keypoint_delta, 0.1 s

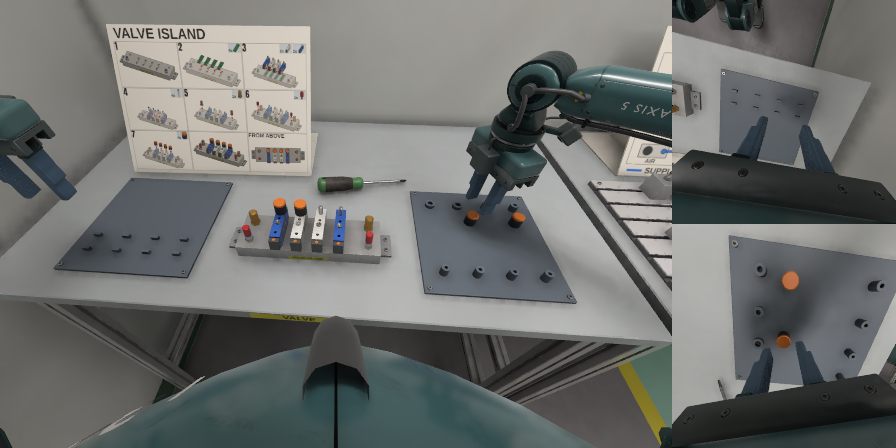R 264 361 383, -1 100 -1, 27 0 -96, 33. L -409 268 307, 0 100 1, -100 0 7, 45. Base. Head 0 48. Camera 422, 0 74 67, 100 0 0

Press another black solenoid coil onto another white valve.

R500503500 L500500500 B500500500
